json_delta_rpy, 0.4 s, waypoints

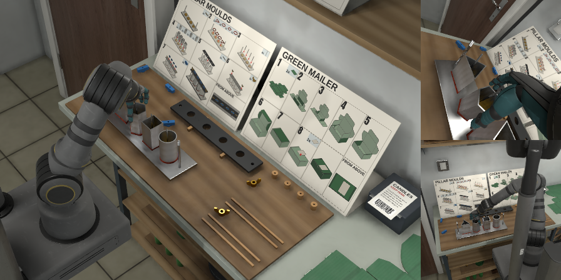R 430 220 102, 0 -2 -100, 88 47 -1, 77, tips 12 -5 105, 20 84 105, 6 84 105. Base. Camera -308 -939 1349, 47 53 -71, 75 -66 1

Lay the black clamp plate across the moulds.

{"arm": {"position": {"x": 10.6, "y": -5.4, "z": 30.6}, "rotation": {"roll": 0.0, "pitch": -0.1, "yaw": -1.1}, "grip": 0.94, "thumb": {"thumb_x": 0.1, "thumb_y": 0.1, "thumb_z": 0.0}, "index": {"index_x": -0.1, "index_y": -0.1, "index_z": 0.0}, "middle": {"middle_x": -0.1, "middle_y": 0.2, "middle_z": 0.0}}}
